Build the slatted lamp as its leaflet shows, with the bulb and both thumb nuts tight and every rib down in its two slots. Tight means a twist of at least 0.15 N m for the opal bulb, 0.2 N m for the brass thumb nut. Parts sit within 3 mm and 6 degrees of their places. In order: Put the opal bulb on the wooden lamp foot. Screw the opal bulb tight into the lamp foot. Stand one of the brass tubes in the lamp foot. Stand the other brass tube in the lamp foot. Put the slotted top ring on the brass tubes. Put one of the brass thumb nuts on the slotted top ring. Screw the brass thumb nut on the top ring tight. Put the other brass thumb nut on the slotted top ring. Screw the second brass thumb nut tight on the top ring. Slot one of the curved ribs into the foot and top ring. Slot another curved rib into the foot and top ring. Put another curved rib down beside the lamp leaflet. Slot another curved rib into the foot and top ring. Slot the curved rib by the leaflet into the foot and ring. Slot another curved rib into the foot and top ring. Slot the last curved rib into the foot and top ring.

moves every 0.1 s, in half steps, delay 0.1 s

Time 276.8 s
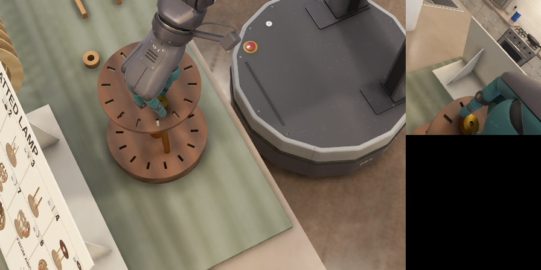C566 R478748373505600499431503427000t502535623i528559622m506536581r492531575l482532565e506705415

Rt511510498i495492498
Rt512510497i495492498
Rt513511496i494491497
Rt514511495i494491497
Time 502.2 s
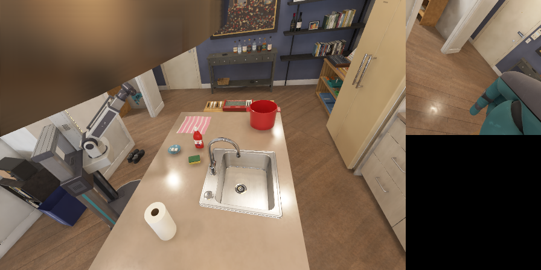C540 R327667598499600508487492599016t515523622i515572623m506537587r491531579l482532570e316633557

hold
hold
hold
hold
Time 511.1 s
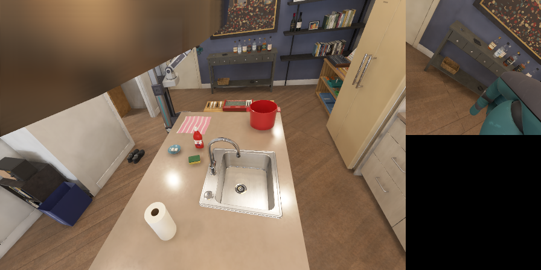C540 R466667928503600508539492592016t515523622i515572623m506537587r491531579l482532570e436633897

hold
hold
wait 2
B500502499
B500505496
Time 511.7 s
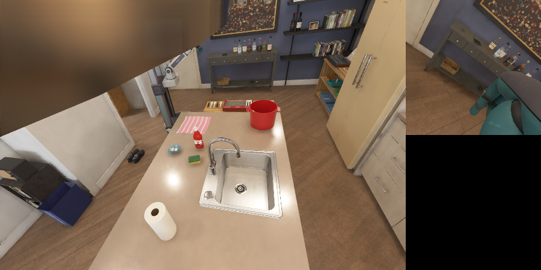C540 R466667928503600508539492592016t515523622i515572623m506537587r491531579l482532570e436633898

B500510492
B499514488
B499519484
B499523480
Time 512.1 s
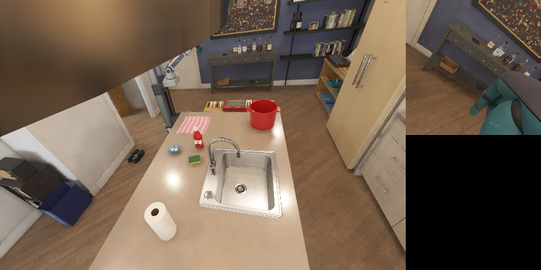C540 R466667929504600508541492591016t515523622i515572623m506537587r491531579l482532570e436633900

B499527477
B499531473
B500536470
B500540466
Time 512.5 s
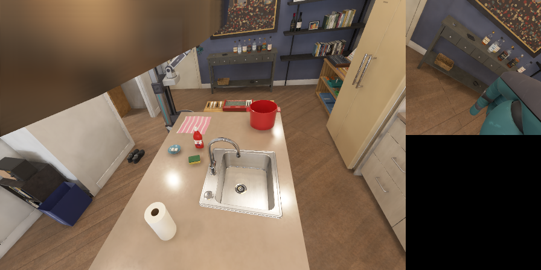C540 R468667931504600507549491587016t515523622i515572623m506537587r491531579l482532570e435633905

B499543464
B499546461
B499550458
B500554454
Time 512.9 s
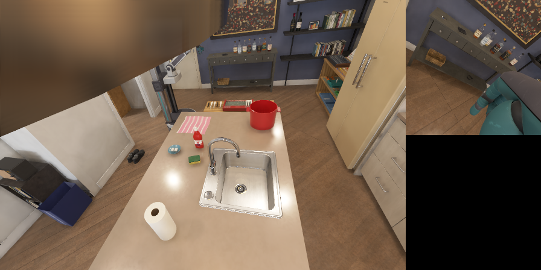C540 R471667935505600507558491581016t515523622i515572623m506537587r491531579l482532570e436633912

B500556453
B500559450
B500561448
B500562447
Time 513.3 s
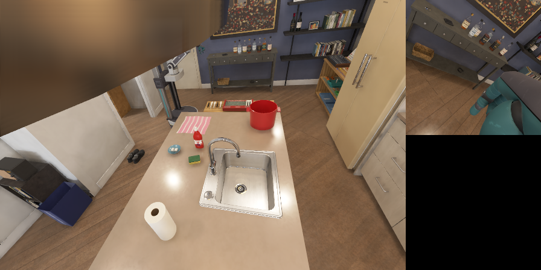C540 R475667939506600506568492573016t515523622i515572623m506537587r491531579l482532570e437633921

B500566444
B500567444
B500567443
B500568442
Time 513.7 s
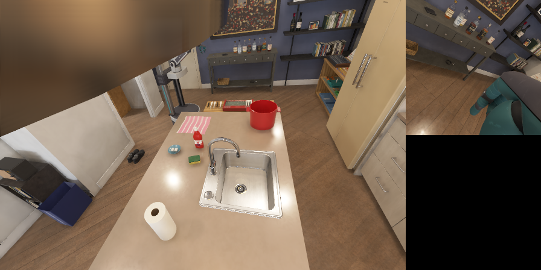C540 R480667943507600505579492561016t515523622i515572623m506537587r491531579l482532570e440633932

B500569441
B500570441
B500570441
B500569442
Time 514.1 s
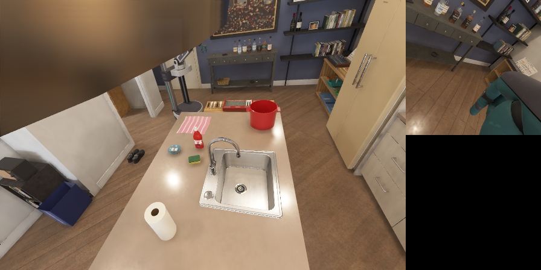C540 R486667946508600504588492547016t515523622i515572623m506537587r491531579l482532570e445634942

B501569442
B501568442
B500568442
B500565445
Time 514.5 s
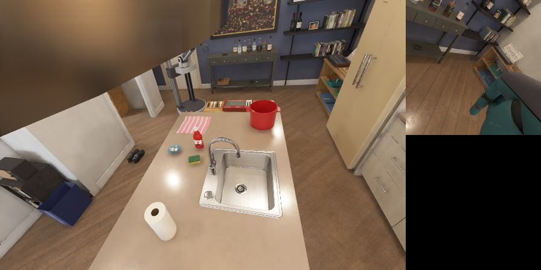C540 R494667948508600502595492529016t515523622i515572623m506537587r491531579l482532570e452634951

B500563447
B500561448
B500559450
B500556452
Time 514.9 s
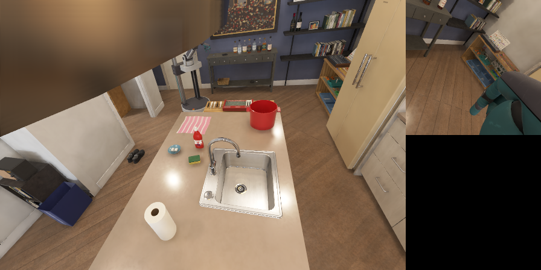C540 R499667948508600501598492516016t515523622i515572623m506537587r491531579l482532570e459634958

B499555454
B499552456
B500548459
B500544462
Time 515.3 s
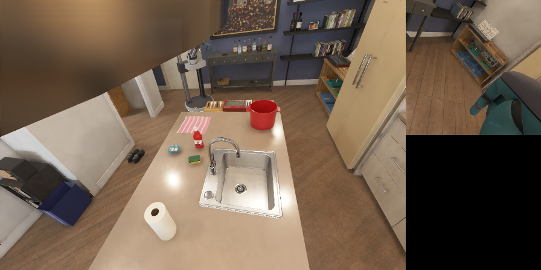C540 R505667949508600500600492503016t515523622i515572623m506537587r491531579l482532570e466633963

B499541466
B499538468
B499533472
B499528476
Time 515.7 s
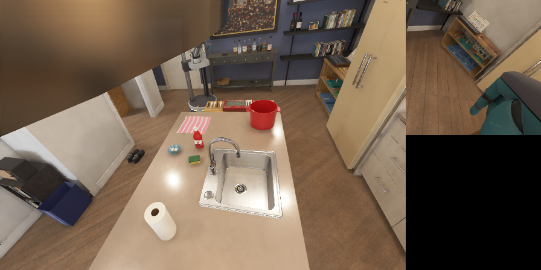C540 R509667948508600499599492493016t515523622i515572623m506537587r491531579l482532570e471633966

B499524479
B500520483
B500516487
B500512491
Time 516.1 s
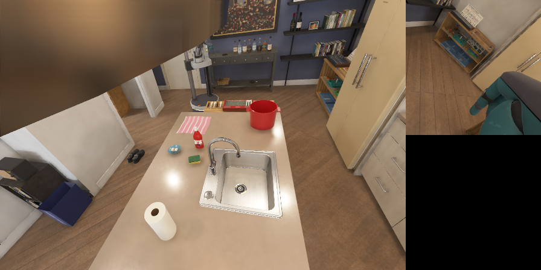C540 R511667947508600499599492488016t515523622i515572623m506537587r491531579l482532570e474633967

B499507494
hold
hold
hold
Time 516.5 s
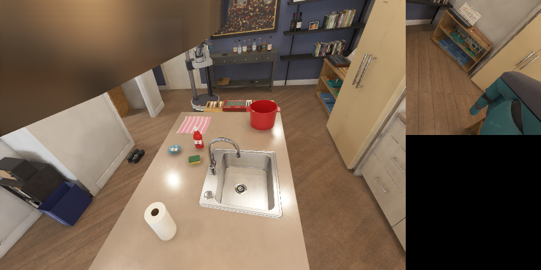C540 R511667947508600499599492486016t515523622i515572623m506537587r491531579l482532570e474633968

hold
hold
hold
hold
B501501500
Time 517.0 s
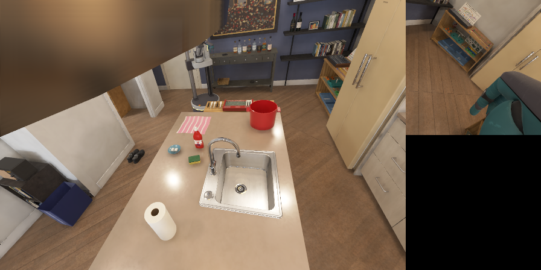C540 R512667947508600499599492486016t515523622i515572623m506537587r491531579l482532570e475633968

B503504499
B505508498
B508513496
B511517495
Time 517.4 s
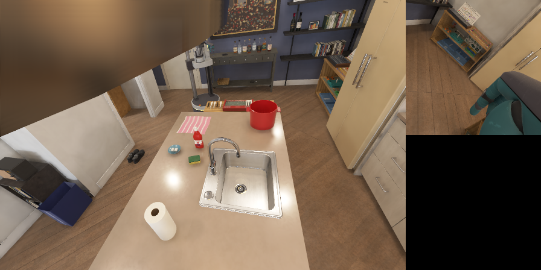C540 R514667946508600499599491485016t515523622i515572623m506537587r491531579l482532570e477633966

B513521495
B515524494
B518528492
B521532491
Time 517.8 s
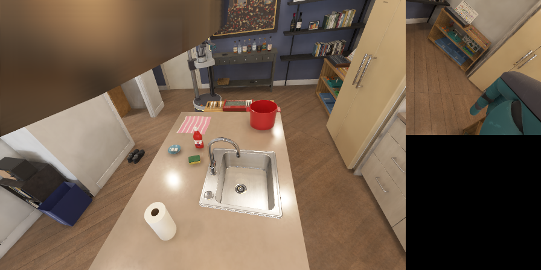C540 R523667941508600498598491484016t515523622i515572623m506537587r491531579l482532570e487633962

B523535491
B526539490
B528542489
B530545488
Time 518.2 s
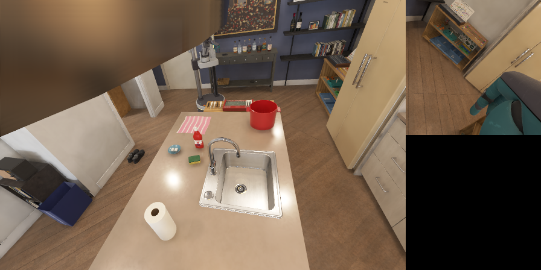C540 R537667932508600498598492481016t515523622i515572623m506537587r491531579l482532570e502633955

B531548487
B533551486
B535554486
B537556485
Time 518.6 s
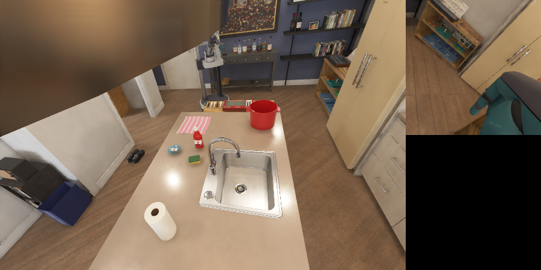C540 R555667921508600498597492477016t515523622i515572623m506537587r491531579l482532570e521633945

B538558484
B540560484
B540560484
B542563483
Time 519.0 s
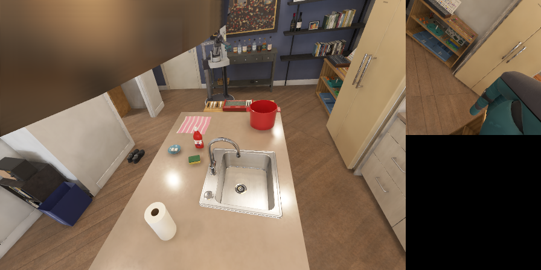C540 R577667906508600497596492473016t515523622i515572623m506537587r491531579l482532570e543633932

B542564483
B543565483
B543564483
B543564482
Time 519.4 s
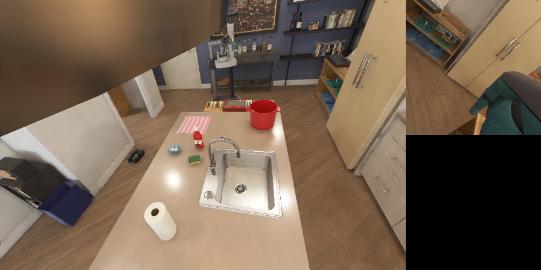C540 R602667887508600497594492467016t515523622i515572623m506537587r491531579l482532570e566633916

B543565482
B543565483
B543565483
B543565482
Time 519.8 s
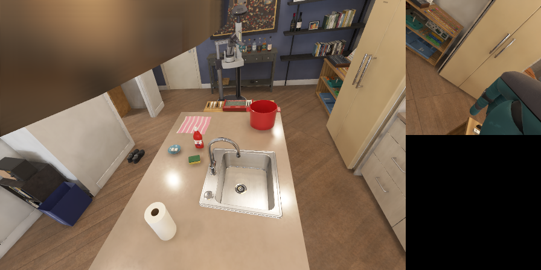C540 R620667871508600497593492463016t515523622i515572623m506537587r491531579l482532570e589633900

B542563483
B541561484
B540560484
B539559484
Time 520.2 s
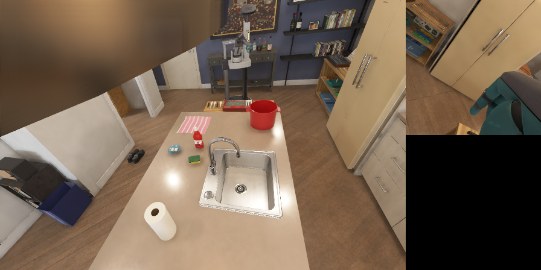C540 R640667852507600496591492458016t515523622i515572623m506537587r491531579l482532570e610633883

B537556485
B536554485
B534552486
B533551487
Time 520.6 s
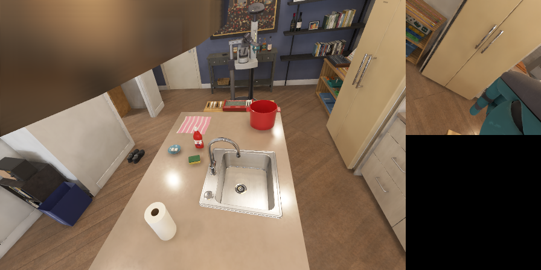C540 R656667835507600496589492455016t515523622i515572623m506537587r491531579l482532570e628633867

B531548487
B529544488
B527541489
B525538490
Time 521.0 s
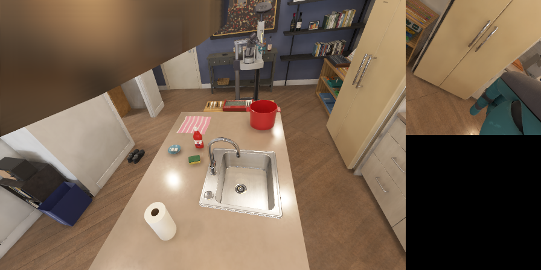C540 R669667821507600496587492452016t515523622i515572623m506537587r491531579l482532570e642633853

B522534491
B521531492
B518528493
B515524493
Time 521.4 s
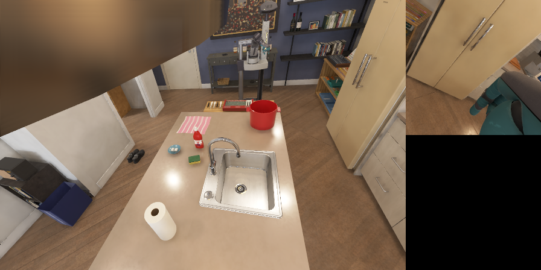C540 R678667810507600496586492449016t515523622i515572623m506537587r491531579l482532570e652633844

B512519494
B510515496
B508511497
B505507498
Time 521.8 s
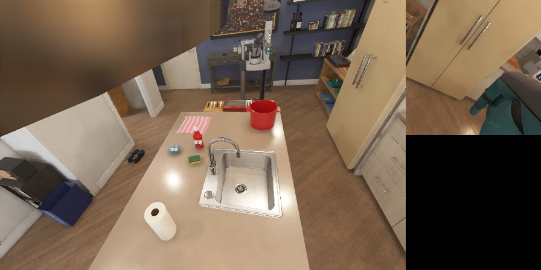C540 R682667805507600496585492448016t515523622i515572623m506537587r491531579l482532570e656633838

B502504499
B500503499
B500506496
B500512492
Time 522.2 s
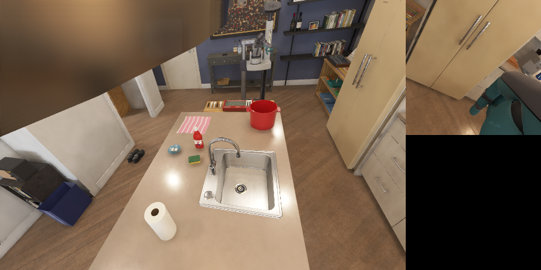C540 R683667804507600495585492448016t515523622i515572623m506537587r491531579l482532570e658633838

B499518489
B499522486
B499527482
B499533479
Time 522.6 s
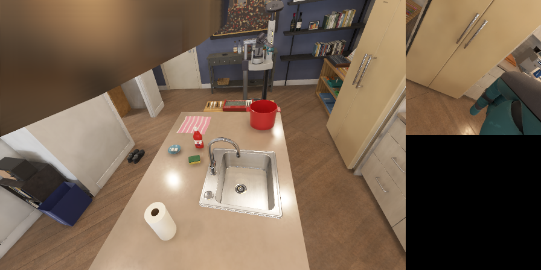C540 R687667803507600495582491444016t515523622i515572623m506537587r491531579l482532570e662633837

B499538476
B500542473
B500545470
B500549468
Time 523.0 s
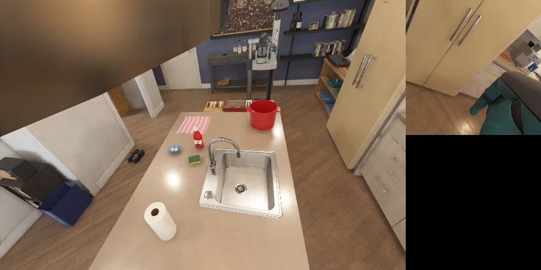C540 R693667800506600495578492438016t515523622i515572623m506537587r491531579l482532570e671633836

B500554465
B500557464
B500561461
B500562460
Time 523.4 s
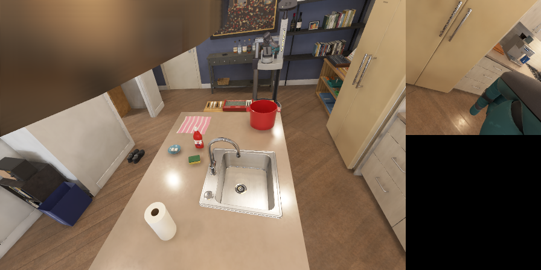C540 R701667794506600494571492430016t515523622i515572623m506537587r491531579l482532570e684633833

B500564459
B500566457
B500567457
B500568456
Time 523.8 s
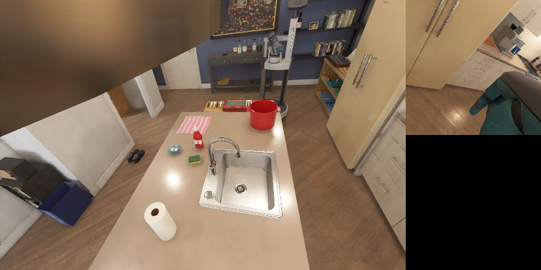C540 R711667787505600493561492421016t515523622i515572623m506537587r491531579l482532570e697633828

B500569455
B500569455
B500569456
B500569456
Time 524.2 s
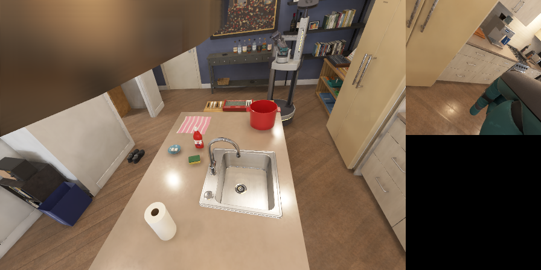C540 R718667779504600493551492415016t515523622i515572623m506537587r491531579l482532570e711633821

B500567457
B500565458
B500563459
B500562460
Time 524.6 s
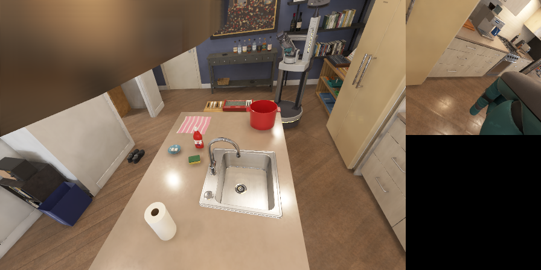C540 R725667770503600492540492409016t515523622i515572623m506537587r491531579l482532570e723633812

B500558463
B500555465
B500552466
B500547469
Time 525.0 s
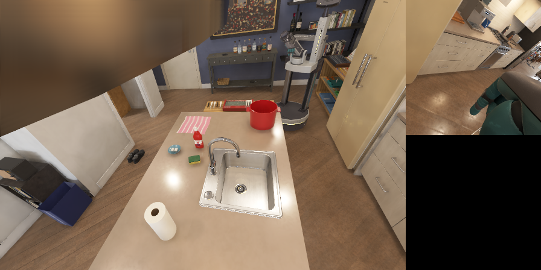C540 R730667761502600492529492405016t515523622i515572623m506537587r491531579l482532570e732633804

B500544472
B500539475
B499535477
B499530481
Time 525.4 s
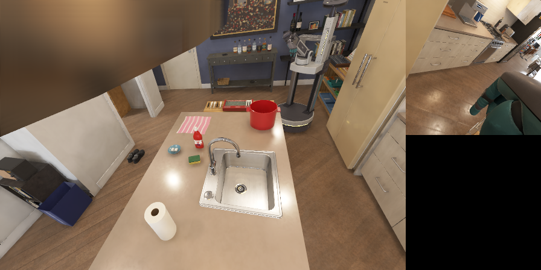C540 R733667755502600492523492403016t515523622i515572623m506537587r491531579l482532570e738633798

B499525484
B500520487
B500514490
B500509494
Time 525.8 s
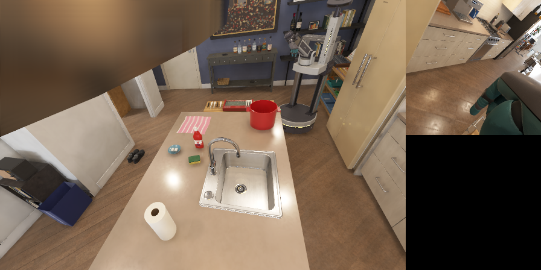C540 R734667752501600492519492402016t515523622i515572623m506537587r491531579l482532570e741633794

hold
hold
hold
hold
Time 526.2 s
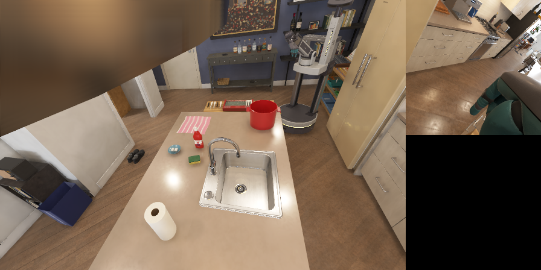C540 R734667752501600492519492402016t515523622i515572623m506537587r491531579l482532570e742633794

hold
B501501500
B503503500
B505505500
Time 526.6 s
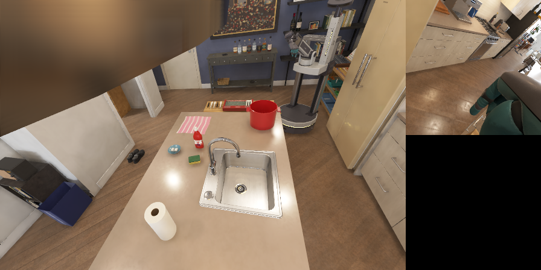C540 R734667751501600492519492402016t515523622i515572623m506537587r491531579l482532570e741633793

B508508500
B511511500
B515515500
B518518500
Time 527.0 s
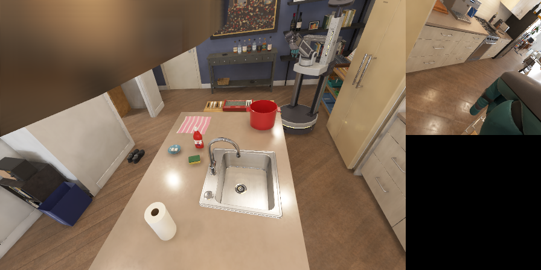C540 R733667745501600492519492402016t515523622i515572623m506537587r491531579l482532570e740633786

B520520500
B523523500
B526526500
B529528499
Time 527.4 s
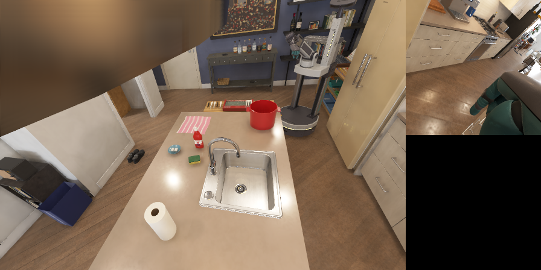C540 R730667732501600492519492402016t515523622i515572623m506537587r491531579l482532570e737633773

B531531499
B534534500
B536536500
B538538500
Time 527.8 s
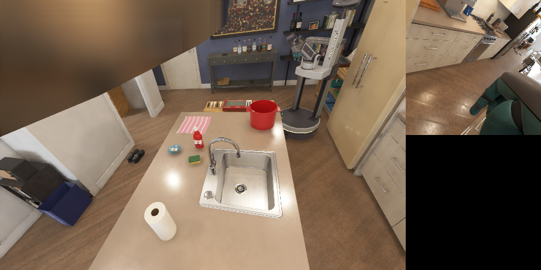C540 R726667713501600492519492402016t515523622i515572623m506537587r491531579l482532570e733633754

B540541500
B543543500
B545544499
B547546499
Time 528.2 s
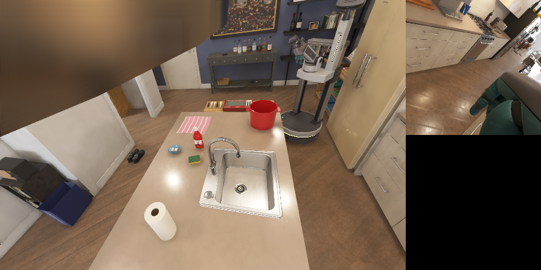C540 R721667688501600492519492402016t515523622i515572623m506537587r491531579l482532570e728633730

B548548500
B548549500
B551551499
B552552499
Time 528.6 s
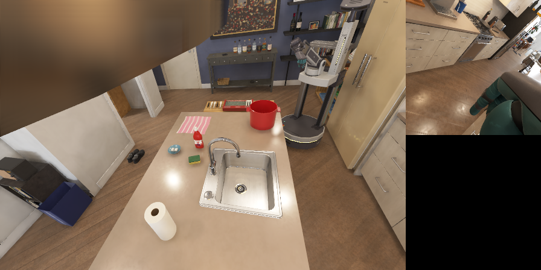C540 R715667660501600492518492402016t515523622i515572623m506537587r491531579l482532570e722633701

B553552500
B554554500
B555555500
B555555499
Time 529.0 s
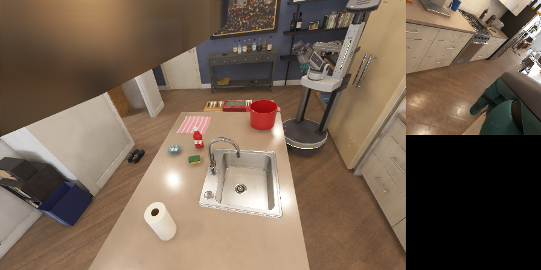C540 R707667625501600492518492402016t515523622i515572623m506537587r491531579l482532570e716633671

B556556499
B556556500
B556556500
B556556500
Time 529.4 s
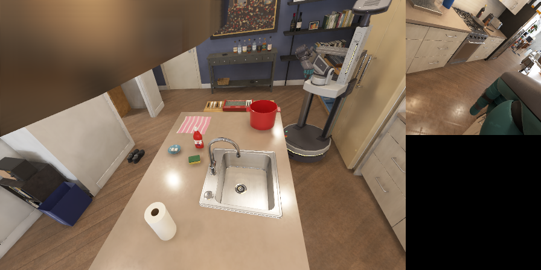C540 R701667597501600492518492402016t515523622i515572623m506537587r491531579l482532570e709633638

B556556499
B556556499
B555554500
B554554500
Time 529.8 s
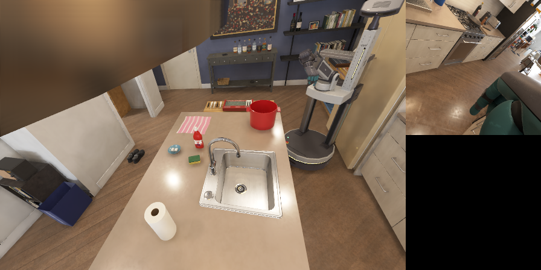C540 R694667565501600492518492402016t515523622i515572623m506537587r491531579l482532570e702633606

B553553499
B552552499
B550550500
B549549500
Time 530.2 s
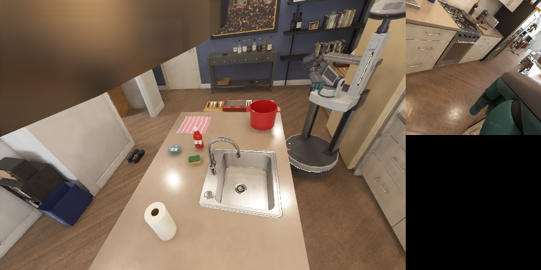C540 R688667534501600492518492402016t515523622i515572623m506537587r491531579l482532570e696633576

B548548500
B546546500
B545545500
B543543499
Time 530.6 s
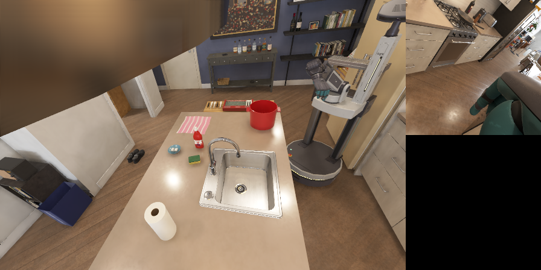C540 R681667504501600492518492402016t515523622i515572623m506537587r491531579l482532570e690633549

B541540499
B538538500
B535536500
B533533500
